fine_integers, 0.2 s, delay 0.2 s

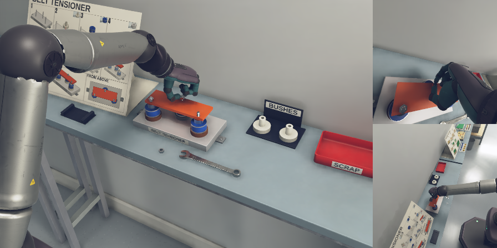R 662 3 960, -1 0 -100, 89 -46 -1, 2, tips 18 34 106, 19 58 107, 7 44 70, -10 40 62, -21 40 55. Base. Camera -100 -523 1641, 63 43 -64, 52 -85 -6
66218,280,96023,-26756,-16300,163,189,1764,3396,10569,1867,5811,10714,672,4358,6992,-965,3999,6156,-2064,3977,5524,0,0,0

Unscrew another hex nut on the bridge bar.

66341,227,95854,-17371,-26149,153,0,1870,4356,10072,2041,4795,10215,674,4360,6505,-957,4083,5687,-2098,4055,5204,-2,-9,2
